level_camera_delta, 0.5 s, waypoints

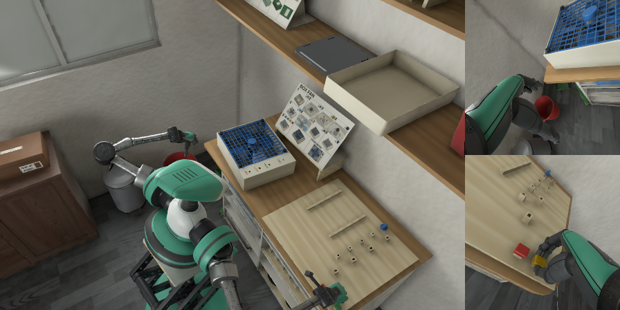R 414 1454 489, 0 100 1, 87 0 50, 17, tips 15 31 124, 24 63 125, 7 63 125, -10 41 59, -21 40 53. L -237 1325 1243, 0 100 1, -43 1 -90, 96, tips 15 12 123, 21 -106 124, 4 -106 125, -13 -107 122, -28 -104 102. Base. Camera 2271, 0 74 67, 100 1 0

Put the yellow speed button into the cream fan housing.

R499467500500500500486t502516495i498491497m499492497r499502498l500501498 L500500500
